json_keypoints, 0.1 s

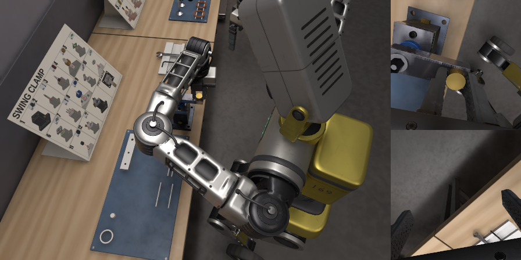R 309 -360 234, 0 0 -100, 25 97 0, 110. L 363 -118 154, 0 0 -100, -93 -36 0, 23. Base. Camera 108 393 898, 24 -44 -87, -90 -44 -2
{"right": {"points": [308.7, -360.7, 354.0, 292.2, -423.4, 233.8, 325.0, -297.6, 234.1]}, "left": {"points": [363.6, -117.6, 273.6, 343.0, -125.7, 153.6, 383.5, -110.0, 153.5]}, "base": [0.0, 0.0, 0.000]}

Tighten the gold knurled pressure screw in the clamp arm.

{"left": {"points": [364.2, -118.6, 273.6, 353.7, -117.6, 153.6, 373.6, -119.6, 153.5]}, "base": [-0.1, 0.0, 0.000]}
